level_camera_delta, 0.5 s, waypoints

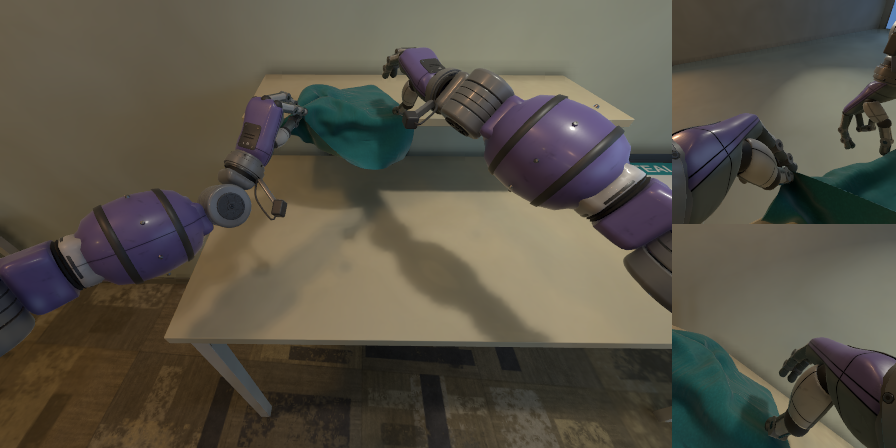R 118 215 584, -20 68 70, -19 -73 65, 58, tips 15 11 124, 24 84 125, 7 84 125, -10 40 66. L -72 226 511, 44 17 88, -8 99 -15, 0, tips 14 -42 124, 25 -49 125, 6 -48 125, -10 -43 55. Base. Head 0 46. Camera 1295, 0 72 70, 100 0 0

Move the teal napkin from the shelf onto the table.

R506502512500500500506t500494500i500500500m500500500r500500500 L500500500500501500500t502487495i497506498m499506497r500502502 B501500500 E497499
